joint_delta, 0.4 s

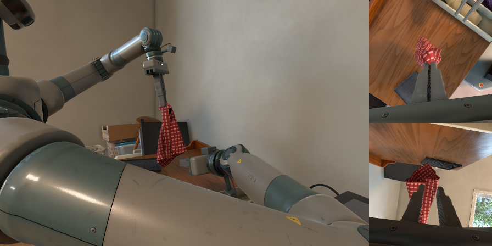R joints 74 51 -85 119 -56 25 -49, 530 -9 161, 6 95 -32, -100 6 0, 26. L joints 116 45 -83 109 113 -96 18, 538 191 343, 13 -17 -98, -77 -63 0, 2. Torso joints 581. Base. Camera 158 -584 423, 52 84 -18, 85 -52 2

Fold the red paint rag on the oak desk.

R510486477503470462529500 L520495484523489505656498 B500500500
